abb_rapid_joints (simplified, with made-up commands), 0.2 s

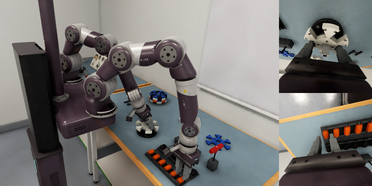R joints 55 39 26 101 0 14 -54, 265 -482 56, 0 1 -100, 1 100 1, 30. L joints -57 24 66 64 -63 24 115, 363 -123 57, 44 1 -90, 1 100 1, 75. Torso joints 772. Base. Camera -246 -859 669, 54 73 -41, 81 -58 4
T_ROB_R: MoveAbsJ [55.0,39.0,26.1,101.0,-0.2,14.2,-54.4], v10, fine, tool0;
T_ROB_R: g_MoveTo 29.6;
T_ROB_L: MoveAbsJ [-56.6,23.6,66.4,63.9,-63.3,24.3,114.5], v10, fine, tool0;
T_ROB_L: g_MoveTo 74.9;
Set_torso [772.4];
Set_base [0.0,0.0,0.0];

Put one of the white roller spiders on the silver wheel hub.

T_ROB_R: MoveAbsJ [55.0,39.7,26.4,100.7,-0.2,13.6,-54.3], v30, fine, tool0;
T_ROB_L: MoveAbsJ [-56.6,23.2,65.5,64.9,-62.4,24.5,113.5], v20, fine, tool0;
T_ROB_L: g_MoveTo 80.8;
